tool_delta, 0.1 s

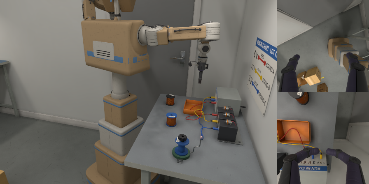R 412 464 1258, -1 100 0, 31 0 95, 16, tips 0 -17 130, 0 16 130. L -205 281 1795, 0 100 0, 76 0 -65, 126, tips 0 75 146, 0 -74 147. Base. Camera 604, 0 39 92, 100 1 0

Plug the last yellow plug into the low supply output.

done
